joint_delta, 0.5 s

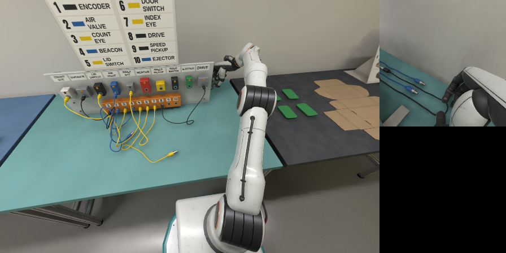R joints 22 50 46 18 77 -59, 829 -121 888, -8 36 -93, 98 20 0, 10, tips 25 44 155, 25 89 156, 9 62 105, -14 57 94, -31 55 85. Torso joints 346. Base. Head -8 49. Camera 20 145 1410, 65 -9 -75, -14 -99 0

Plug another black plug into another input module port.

R491472592548420501500t500500499i500499500m500500500r500500500l500500500 B500500500 E501500
